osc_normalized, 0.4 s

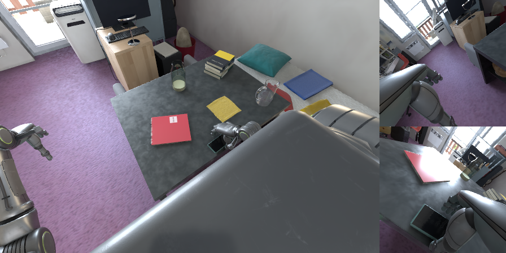R 385 -452 782, 2 0 -100, 100 6 2, 85, tips 18 4 148, 25 107 149, 5 107 150, -15 108 145, -33 109 129. L 729 265 983, 0 0 -100, -100 0 0, 114, tips 18 13 147, 25 -124 148, 5 -124 149, -15 -125 145, -33 -123 122. Camera 113 -43 1593, 46 -33 -82, -58 -81 0

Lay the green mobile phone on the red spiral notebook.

[0.001, -0.003, -0.016, 0.000, 0.000, 0.000, -0.50, 0.000, 0.000, 0.000, 0.000, 0.000, 0.000, 0.000, 0.000, 0.000, 0.000, 0.000, 0.000, 0.000, 0.000, 0.000, 0.000, 0.000, 0.000, 0.000, 0.000, 0.000, -1.00, 0.000, 0.000, 0.000, 0.000, 0.000, 0.000, 0.000, 0.000, 0.000, 0.000, 0.000, 0.000, 0.000, 0.000, 0.000]
